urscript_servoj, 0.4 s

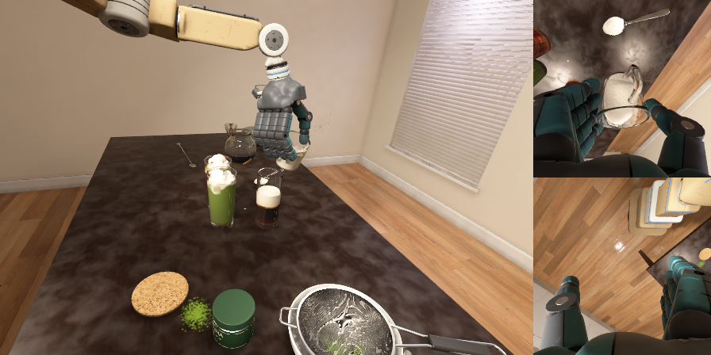R joints 22 130 130 -45 82 126, 291 -336 568, 0 0 -100, 0 100 0, 156, tips 0 -96 181, 43 93 184, 14 93 184, -14 93 184, -43 93 184. L joints 10 66 53 68 -68 -141, 434 779 186, 26 10 -96, 32 93 18, 77, tips 0 54 180, 43 -48 184, 14 -48 184, -14 -48 184, -43 -48 184. Torso joints 631. Camera 678 74 437, -36 82 -44, 90 43 7
servoj([0.3772, 2.2709, 2.2664, -0.7897, 1.4399, 2.1939]) # right
rq_move(0) # right
set_thumb([0.000, -0.096, 0.181]) # right
set_index([0.043, 0.093, 0.184]) # right
set_middle([0.014, 0.093, 0.184]) # right
set_ring([-0.014, 0.093, 0.184]) # right
set_little([-0.043, 0.093, 0.184]) # right
servoj([0.1797, 1.1551, 0.9319, 1.1881, -1.1930, -2.4631]) # left
rq_move(129) # left
set_thumb([0.000, 0.054, 0.180]) # left
set_index([0.043, -0.048, 0.184]) # left
set_middle([0.014, -0.048, 0.184]) # left
set_ring([-0.014, -0.048, 0.184]) # left
set_little([-0.043, -0.048, 0.184]) # left
set_torso([0.631])

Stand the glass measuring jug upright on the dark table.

servoj([0.3778, 2.2694, 2.2669, -0.7908, 1.4423, 2.1950]) # right
servoj([0.1519, 1.0733, 0.8095, 1.2832, -0.9519, -2.3612]) # left
rq_move(154) # left
set_thumb([0.000, 0.028, 0.176]) # left
set_index([0.043, -0.036, 0.182]) # left
set_middle([0.014, -0.036, 0.182]) # left
set_ring([-0.014, -0.036, 0.182]) # left
set_little([-0.043, -0.036, 0.182]) # left
